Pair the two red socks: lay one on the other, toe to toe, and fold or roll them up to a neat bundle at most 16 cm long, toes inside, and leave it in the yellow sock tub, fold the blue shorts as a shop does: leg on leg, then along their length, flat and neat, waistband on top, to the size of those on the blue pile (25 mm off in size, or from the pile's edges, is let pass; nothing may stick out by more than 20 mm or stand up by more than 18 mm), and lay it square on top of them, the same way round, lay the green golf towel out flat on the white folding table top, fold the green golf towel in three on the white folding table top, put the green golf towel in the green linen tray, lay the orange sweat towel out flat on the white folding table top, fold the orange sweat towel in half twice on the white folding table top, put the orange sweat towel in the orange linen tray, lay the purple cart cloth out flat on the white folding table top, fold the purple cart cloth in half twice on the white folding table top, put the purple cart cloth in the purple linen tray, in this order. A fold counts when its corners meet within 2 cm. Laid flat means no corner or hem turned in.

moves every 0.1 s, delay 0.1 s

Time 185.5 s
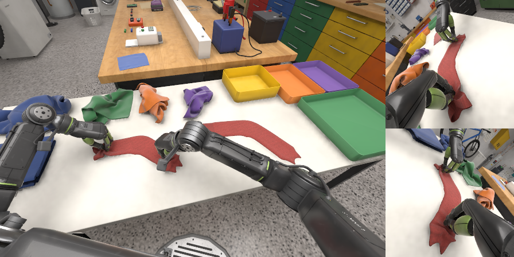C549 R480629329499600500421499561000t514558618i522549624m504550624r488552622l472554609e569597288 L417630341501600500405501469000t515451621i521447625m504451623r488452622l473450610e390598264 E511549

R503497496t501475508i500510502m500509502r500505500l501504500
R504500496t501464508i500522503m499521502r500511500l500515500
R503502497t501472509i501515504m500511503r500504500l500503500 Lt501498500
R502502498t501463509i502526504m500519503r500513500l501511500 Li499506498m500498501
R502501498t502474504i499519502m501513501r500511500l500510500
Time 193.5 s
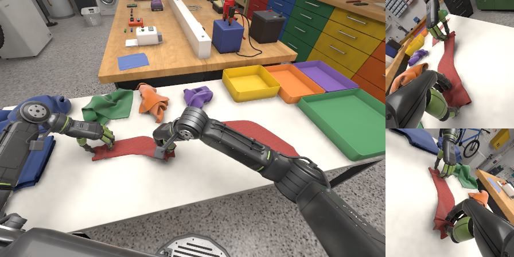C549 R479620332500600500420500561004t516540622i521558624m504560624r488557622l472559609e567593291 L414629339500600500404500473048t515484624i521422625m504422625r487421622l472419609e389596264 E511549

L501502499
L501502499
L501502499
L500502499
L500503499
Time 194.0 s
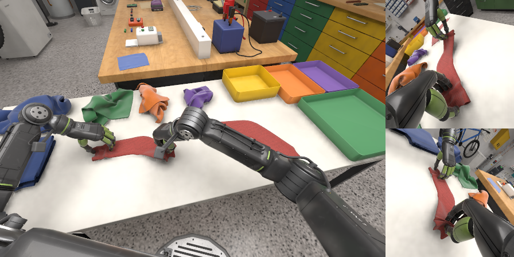C549 R479620332500600500420500561004t516540622i521558624m504560624r488557622l472559609e567593291 L414630339500600500404500473047t515484624i521422625m504422625r487421622l472419609e389597263 E511549

hold
hold
Lt500499500r500505500l500505500
L501502499t500493499i500502500m500501500r500506500l500506500
L502502499t500488499i499505500m500502500
L503502500t501486498i499507499m500503500
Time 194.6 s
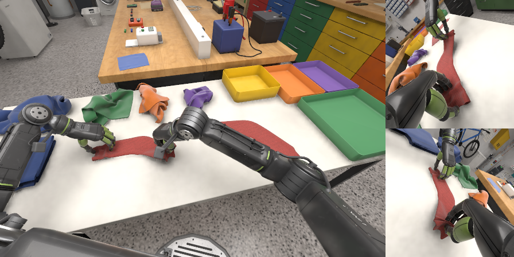C549 R479620332500600500420500561004t516540622i521558624m504560624r488557622l472559609e567593292 L414630339500600500404500473046t515484624i521422625m504422625r487424622l472423609e389597264 E511549

L503502500t501489498i500507499m500503500r500502500l500502500
L502502500t501492498i500507499m500504500r500504500l500503500
L502501499t500495499m500503500r500504500l500504500
L502502499t500496500i500505500m500503500r500504500l500504500
L502502499t500497500i500504500m500503500r500503500
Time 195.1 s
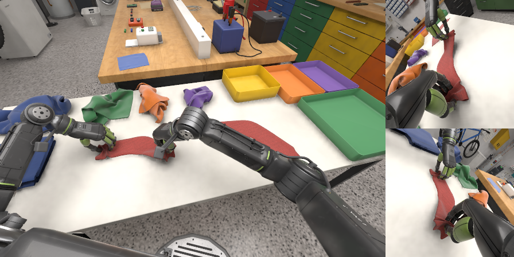C549 R479620332500600500420500561004t516540622i521558624m504560624r488557622l472559609e567593291 L416631340500600500404500473024t516468622i521430624m504428624r487430622l472428609e389597264 E511549

L502502499t500497500i500504500m500503500r500503500l500503500
L502502499t500497499i500504500m500503500r500503500l500503500
L502502499t500496499i500504500m500503500r500503500l500503500
R500499499 L502502499l500503500
L502502499t500497500i500503500m500502500r500502500
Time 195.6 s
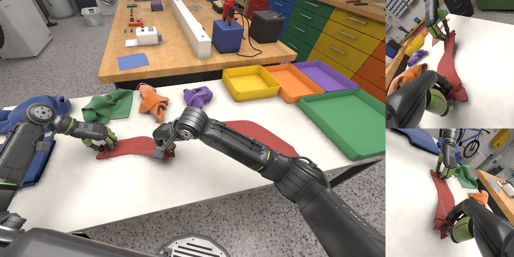C549 R479620332500600500420500561004t516540622i521558624m504560624r488557622l472559609e567593291 L417631340500600501404501473015t516463621i521435624m504432624r487434622l472432609e389598264 E511549

L502502499m500502500r500502500l500502500
Lt500498500i500502500r500502500
Lt500497500i500503500m500502501r500503500l500502500
Ll501502500
Lm500502500l501502500
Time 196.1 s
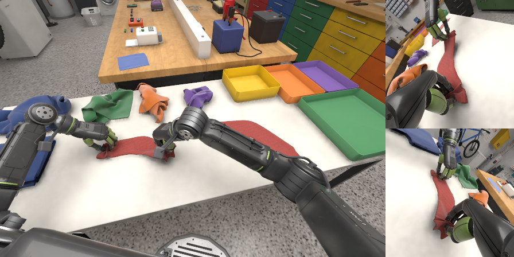C549 R479620332500600500420500561004t516540622i521558624m504560624r488557622l472559609e567593291 L418631340500600500404500473009t516460621i521438624m504435624r487438622l472435609e390598265 E511549

Lt500497499i500503499m500503500r500502500l500503500
Li500503499r500502500
Lt500497499
R501497499 L500496499t500497499i500503500
R501495499 L500488499r500501500l500501500
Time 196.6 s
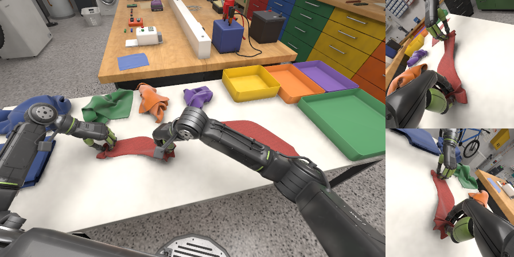C549 R479620332500600500420500561004t516540622i521558624m504560624r488557622l472559609e567593291 L418631340500600500404500473005t516459622i521440624m504439624r487441622l472439609e390598265 E511549

R501491500 L501478501t500496499m500501500
R502486501 L502470502i500503499m500502500r500501500l500501500
R504479504 L504464506t500496499i500504499r500501500l500501500
R505474507 L506460510499501500500t500496499r500502500l500501500
R507472509 L508461513l501501500
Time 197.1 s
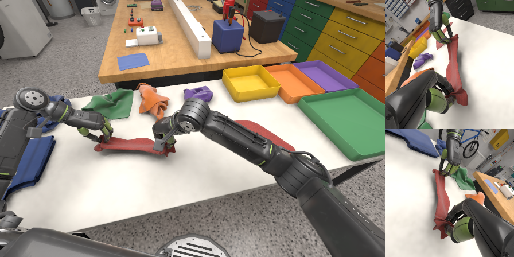C549 R480612334500600500421500561004t516540622i521558624m504560624r488557622l472559609e567590293 L419617343500600500404500473003t516459622i521441624m504440625r488442622l472440609e388593269 E511549

R509473510 L509465513t500495498m500502499l501501500
R510478508 L510473512i499504499
R511484505500500501500 L512481510l500501500
R512490503 L514489508
R513494502 L514494507
